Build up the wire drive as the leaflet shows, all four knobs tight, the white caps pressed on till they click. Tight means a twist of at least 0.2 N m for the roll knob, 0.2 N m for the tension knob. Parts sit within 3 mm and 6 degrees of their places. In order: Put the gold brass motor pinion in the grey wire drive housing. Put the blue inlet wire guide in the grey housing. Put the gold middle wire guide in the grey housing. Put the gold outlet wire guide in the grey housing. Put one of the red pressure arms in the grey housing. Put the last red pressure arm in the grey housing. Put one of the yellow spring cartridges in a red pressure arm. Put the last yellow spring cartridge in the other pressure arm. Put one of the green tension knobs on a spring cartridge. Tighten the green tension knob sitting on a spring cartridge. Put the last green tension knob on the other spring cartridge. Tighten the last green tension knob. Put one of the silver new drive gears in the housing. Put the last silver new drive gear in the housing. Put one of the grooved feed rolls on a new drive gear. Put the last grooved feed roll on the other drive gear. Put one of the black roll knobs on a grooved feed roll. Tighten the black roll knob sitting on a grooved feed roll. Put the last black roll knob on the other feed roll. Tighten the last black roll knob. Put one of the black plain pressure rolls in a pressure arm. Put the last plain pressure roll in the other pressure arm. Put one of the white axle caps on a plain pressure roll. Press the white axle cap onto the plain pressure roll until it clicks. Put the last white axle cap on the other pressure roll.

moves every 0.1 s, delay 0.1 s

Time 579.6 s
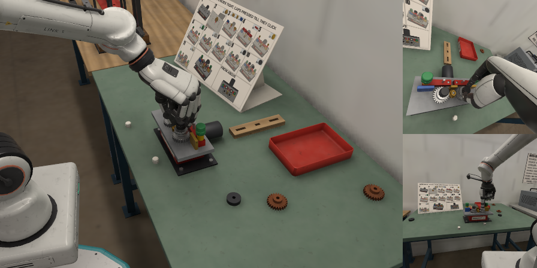C539 R488655455500600500598500479008t522546676i522586678m509564589r486561579l469560572e381555392

R500500499499518501500
R500500499499518501500
R499500499499518501500
R499500499500518501500
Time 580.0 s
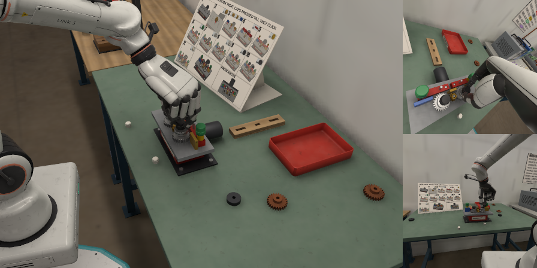C539 R488655455500600499588500453008t522545676i522586678m509564589r486561579l469560572e387554398

R499501499500518501500
R499500499500518501500
R499500499500518501500
R499501499500518501500
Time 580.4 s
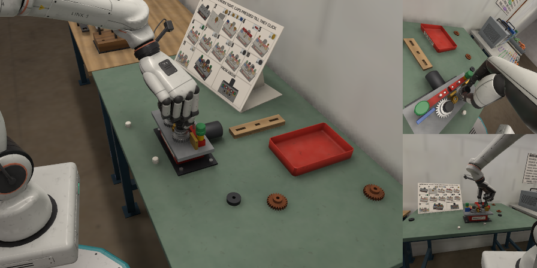C539 R488655455500600500571500430008t522545676i522586678m509564589r486561579l469560572e393554404

R499501499499519501500
R499500499499518501500
R499501499500512501500
hold
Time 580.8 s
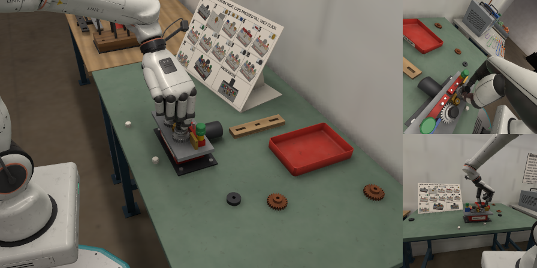C539 R488655455499600499549499413008t522545676i522586678m509564589r486561579l469560572e400555411

R499500499
Rt500512497
R499500499500501500500
R499500499500507500500
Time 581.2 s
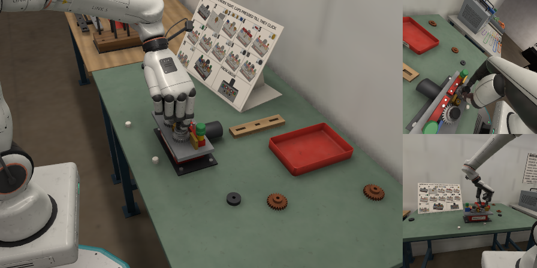C539 R488655455499600499545500411008t522545676i522586678m509564589r486561579l469560572e401556412

R499500499501513500500
R499500499501517501500
R499500499500519501500
R499501500500519501500
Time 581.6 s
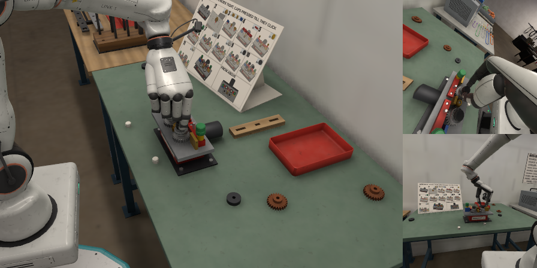C539 R487655455499600500526500403008t522545676i522586678m509564589r486561579l469560572e404556415

R499501500500518500500
R499500499500518500500
R499500499501518501500
R500501499501519501500
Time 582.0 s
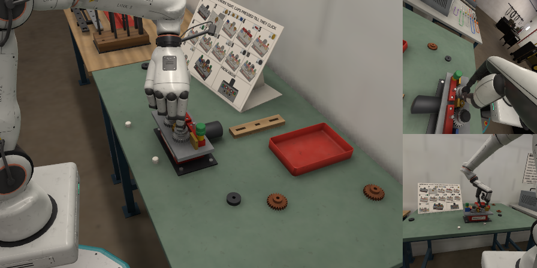C539 R487655455499600500498500400008t522545676i522586678m509564589r486561579l469560572e410559420

R499500499500519500500
R499500499500518500500
R499500499501518501500
R499500499501518501500
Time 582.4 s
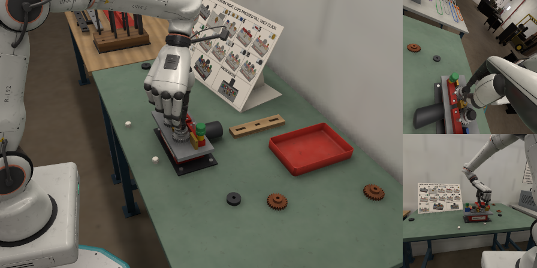C539 R487655455499600500469500405008t522545676i522586678m509564589r486561579l469560572e416561424

R499501499500518500500
R499500499500518500500
R499500499501519500500
R499500499501519500500
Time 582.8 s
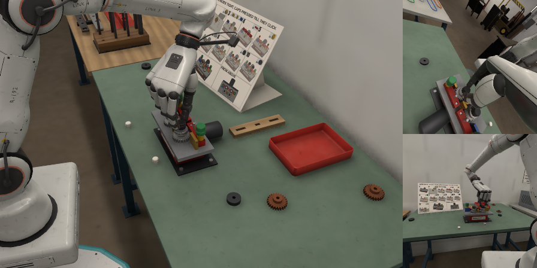C539 R487655455499600500444500417008t522545676i522586678m509564589r486561579l469560572e422564426

R498501499501518500500
R499501499501518500500
R499500499501519501500
R499500499501518501500
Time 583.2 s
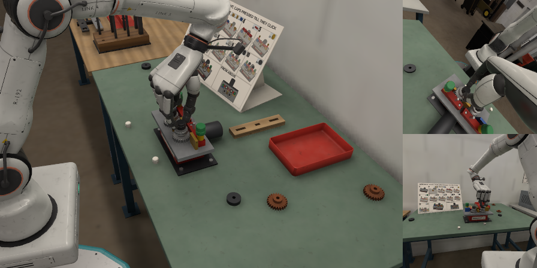C539 R486655455500600501423500436008t522545677i522585678m509564589r486561579l469560572e426565425

R499500499501518500500
R499500499500518499500
R499500499500519500500
R499500500501519500500
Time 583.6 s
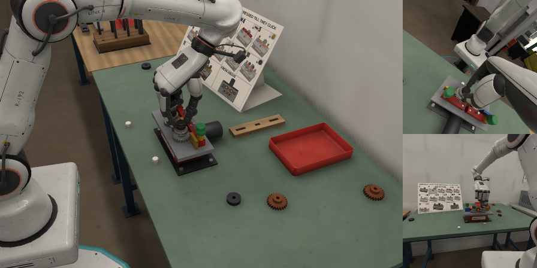C539 R486655456500600500408500460009t521544677i522585678m509564589r486561579l469560572e429566424

R499500499501518500500
R499500499501518500500
R499500499501518499500
R499500499501516499500
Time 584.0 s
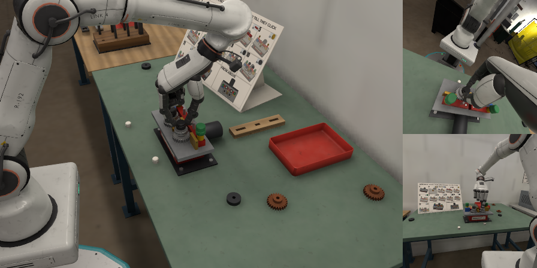C539 R486655456499600500401499488009t521544677i522585678m509564589r486561579l469560572e430566421

R499500499501513499500
R499500499501508500500
hold
hold
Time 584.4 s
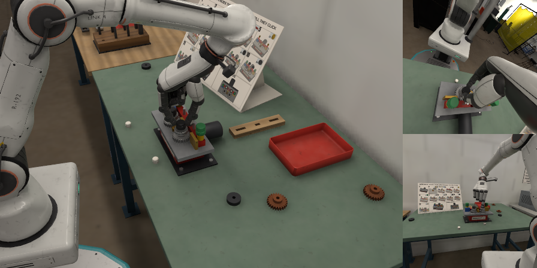C539 R486655456499600501400499504009t521544677i522585678m509564589r486561579l469560572e430566419

R499500499501500499500t501508498i501494498
Rt500501500i500499500
Rt500499500i500501500
Rt500499500i500501500
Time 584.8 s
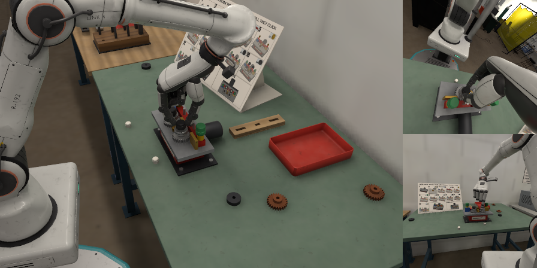C539 R486655456500600501400500505011t521543677i522586678m509564589r486561579l469560572e430565419

Rt500498500i500502500
Rt500498500i499503500
Rt500495500i499508500m500498504r500499502l501498503
Rt500496500i499506500m500499506r500499505l500498505
Rt501499500m500499511r500496507l501497508
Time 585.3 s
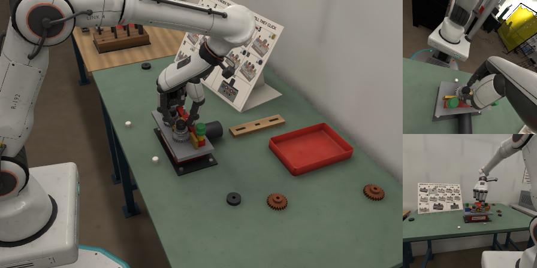C539 R486655456500600501400500504017t521539677i521592678m509562591r486560581l469558574e430565419

Rr500498508l501498507
R500499499500498500500m499500505r500500506l500500504
R500496498500494500500m499500503r500500506l500500502
R500494497500489500500m499500503r500500503l501500503
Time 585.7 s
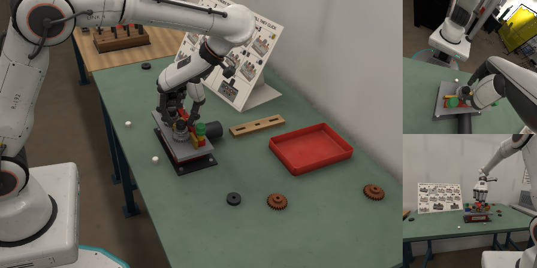C539 R487655456500600502400500502018t521539677i521594678m509562600r486558590l469556581e430565419

R499493498500485500500m500500503r500500503l501500502
R499494499500480500500m500500503r500500502l501500502
R500496500499472500500m500500503l500499501
R500499500499465500500
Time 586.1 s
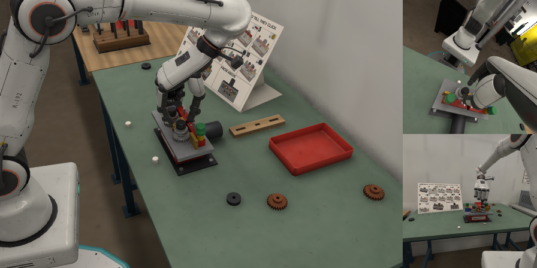C539 R487652456500600503403500475018t522539677i521595678m509561604r486557594l470556584e429566421

R499500500499458500500
R498500499499452499500m500501501
R498499499499451499500
R499499499499451499500
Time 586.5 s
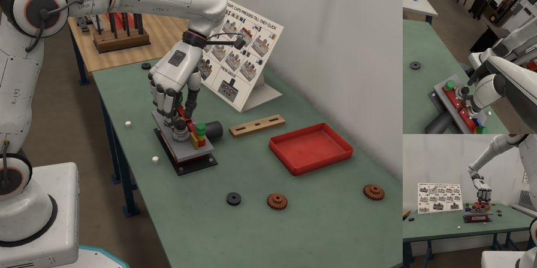C539 R487653455499600502439501421018t522539677i521595678m509561605r486557594l469555585e424564425

R499499499499451499500
R499499498499451499500
R499498499499450499500
R499498499499450499500
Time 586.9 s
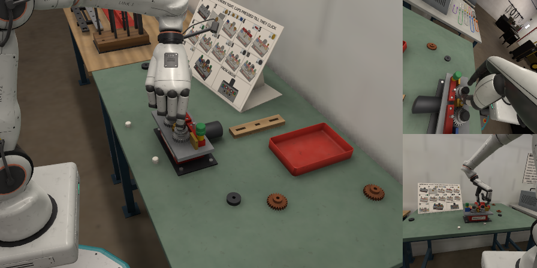C539 R488653455498600501509501400018t522539677i521595678m509562605r486557594l469555585e411559420

R499498499500451499500
R499499499501450499500
R499499499501451499500
R499499499501451499500
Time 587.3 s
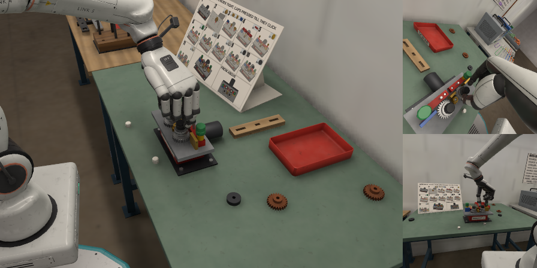C539 R488653456498600499575501434018t522539677i521595678m509562605r486557594l469555585e395554406

R499498499501454499500
R499498499502458499500
R499499499502465499500
R500499499502471498500
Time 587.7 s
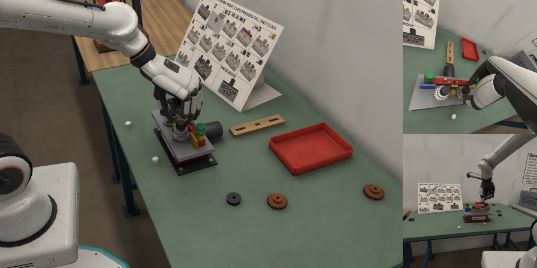C539 R488653456498600497600502495018t522539677i521595678m509562605r486557594l469555585e380555392

R500499499502475499500
R501498498502478499500
R501498498502480499500
R501499499501481500500
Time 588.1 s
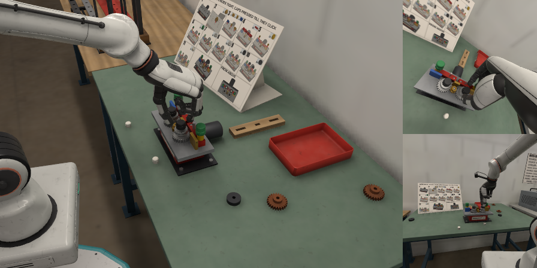C539 R488653456500600498595501532018t522539677i521595678m509562605r486557594l469555585e374556391

R501500499501482500500
R501499499501482500500
R500499499501482500500
R500499499501481500500
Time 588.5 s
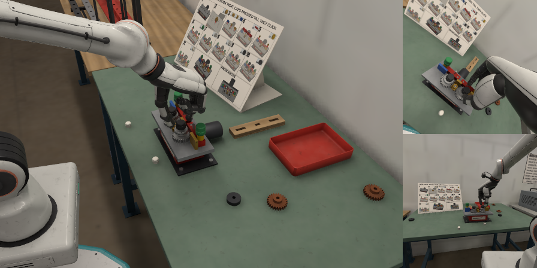C539 R488653456501600497582501557018t522539677i521595678m509562605r486557594l469555585e373556393

R500500499501479500500
R500500499501478501500
R501499500502476501500
R500499500502472501500
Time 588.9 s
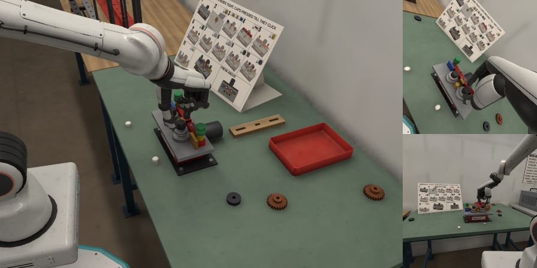C539 R487653456501600498559501580018t522539677i521595678m509562605r486557594l469555585e377555397

R500500499501470501500
R500500499500466501500
R500500500500462501500
R501500499500460501500
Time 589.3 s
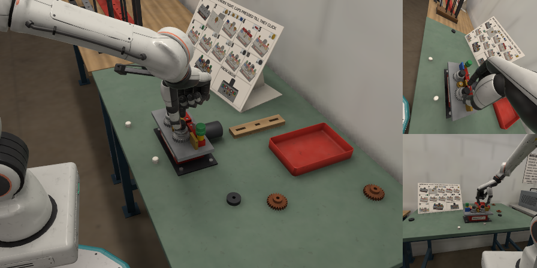C539 R487653457503600499514500599018t522539677i521595678m509562605r486557594l469555585e390554401

R501500499500462502500
R500501499500466502500
R500504500500473502500
R500506499499480502500t500502500i500498500
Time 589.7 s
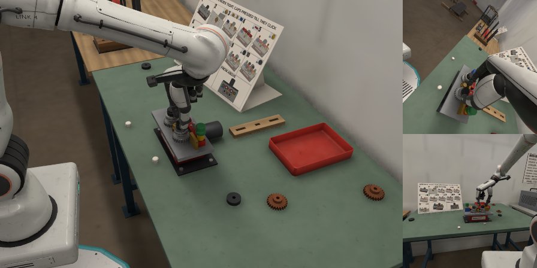C539 R487653457503600501460500592018t522539677i521595678m509562605r486557594l469555585e407556405

R500507499499485502500t500506499i501494499m500500498r500500498l501501499
R500505499499490502500t500501500i500498500m499500500r500500499l501500500
R500502499499495501500m500500501
Rm500500501r500500501
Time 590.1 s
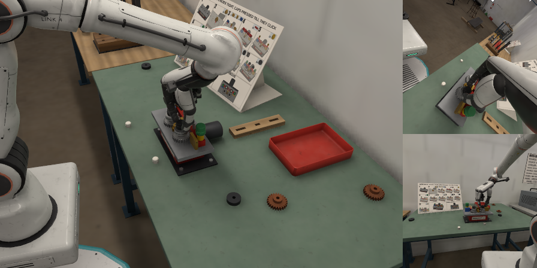C539 R487656456501600501442500582013t522542676i522591678m509562605r486557593l470555584e416558407

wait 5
R499499499
hold
hold
R499500499t500502500i500498500
Rt500506500i500494500
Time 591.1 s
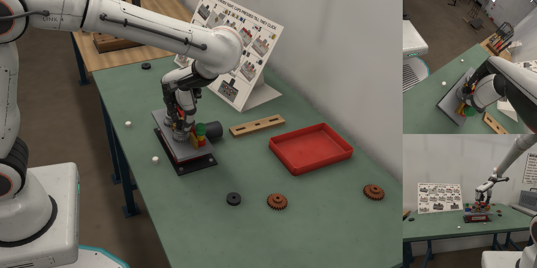C539 R487656456501600500442500582015t521540677i522592678m509562605r486557594l470555585e416558408

R499499499
Rt500505500i501494500
Rt500503499i501496499
Rt500507498i501492498m500500497r500500497l500501498
Rt501511497i501488496m500499495r500500496l501500496
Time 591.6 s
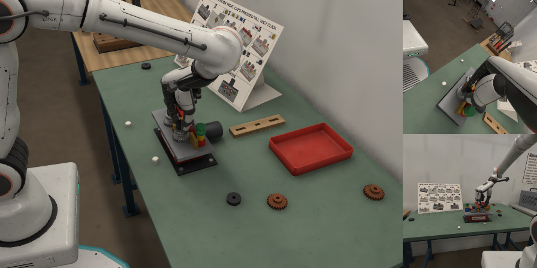C539 R487656456501600500442500582009t522544677i522588679m509562605r486557594l470555585e416558407

R499499499501506500500t501511497m500500495r500500496l501500496
R499499499501514500500t501513497i502487496m500500495r500500496l501501496
R500499499500523500500m500500495r500500496l501501496
R500499499500530500500m500500496r500501496
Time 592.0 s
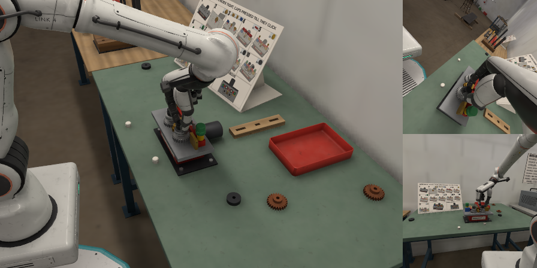C539 R487656456501600501455500589008t520545677i522587678m509562599r486557588l471556579e414558406

R499499499500535499500m500500496r500501496l500501497
R499499499500538498500m500500496r500501496l500500497
R499498499500539498500t503512497m500500496r499501496l500501497
R499499498501537498500m500500496r499501497l500501497
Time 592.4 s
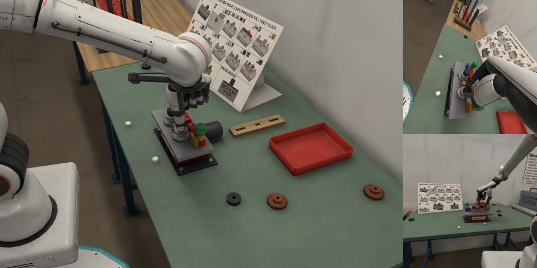C539 R487656457500600499507501600007t520546677i522587678m509562594r486558583l470557575e399555403

R499499498501534498500
R499498499500531498500m500502498r500502498l500501499
R499499499500527498500
R498499499500524499500
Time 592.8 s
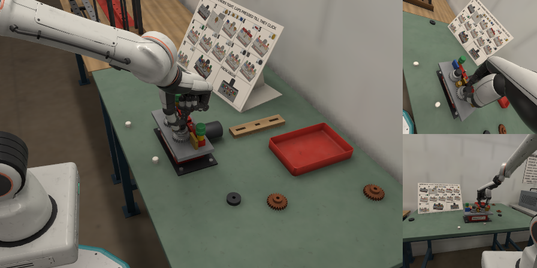C539 R488656457500600499554501584008t521546677i522588678m509563590r486559580l469559573e383555399

R499498499500522499500m500500499r499502499l500501499
R499499499499520499500
R499499499499518499500
R499499499499516499500
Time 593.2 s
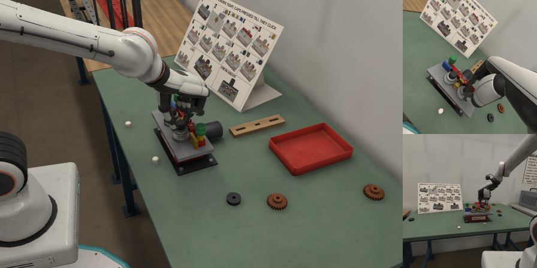C539 R488656456500600499578501562008t521547677i522588678m510564589r485561579l469560572e376556395

R499499498499515499500
R499499499499515499500
R499499499500515500500
R499499499500516500500
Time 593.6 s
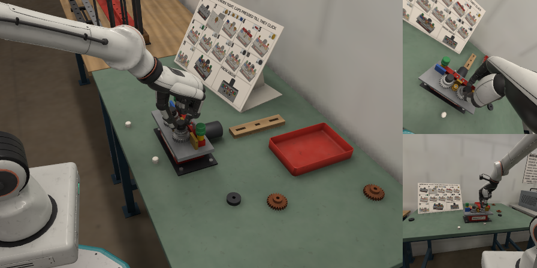C539 R488656456500600499591500542008t521547677i522588678m510564589r485561579l469560572e373556392

R499499499499517500500
R499499499499518500500
R499500499499521500500
R499499499499525500500
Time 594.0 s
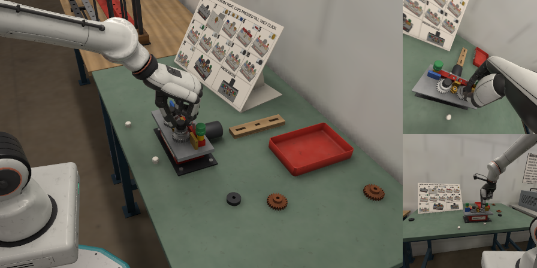C539 R488656456500600500599500517008t522547677i522588679m510564589r485561579l469560572e374556391

R499499499499530500500
R499499499499535500500
R499499499498538500500
R499499499498540501500
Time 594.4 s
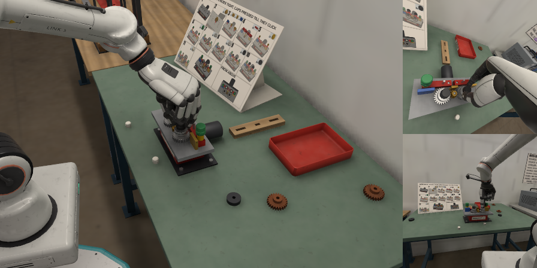C539 R488655456500600500595500469007t522547677i522588679m510564589r485561579l469560572e381555393

R499499499499540501500
R499500499499540501500
R499499499499539501500
R500499499499539502500
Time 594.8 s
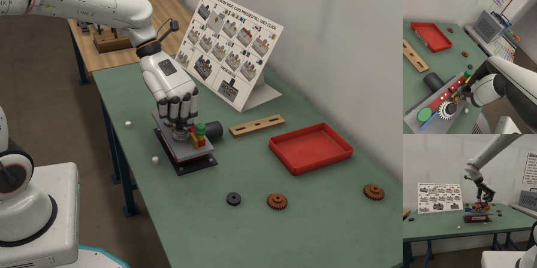C539 R488655455500600500560500420008t523547677i522588678m510564589r485561579l469560572e395554406

R500499499499539502500
R499499499499540501500
R499499499500539501500
R499499499500539501500
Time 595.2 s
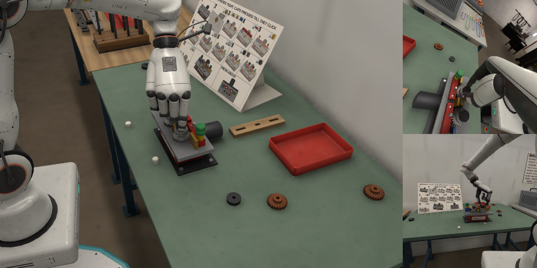C539 R487655455500600500504500400008t523546677i522587678m510564589r485561579l469560572e408558419

R499499499500540501500
R499499499501539501500
R499499498501539501500
R499499498501539501500
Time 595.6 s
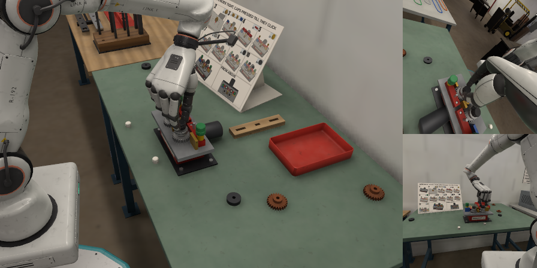C539 R487655455500600501445500416008t523546677i522587678m510564589r485561579l469560572e420563425

R499499498501539501500
R499499498501539501500
R499499498501538500500
R499499498501535500500
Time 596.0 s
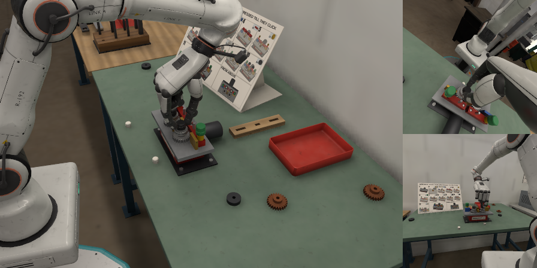C539 R487656455500600500408500462008t522546677i522587678m510564589r485561579l469560572e429566424

R499499498501529500500
R499499499502523500500
R499499499502514499500
R498499498501505499500
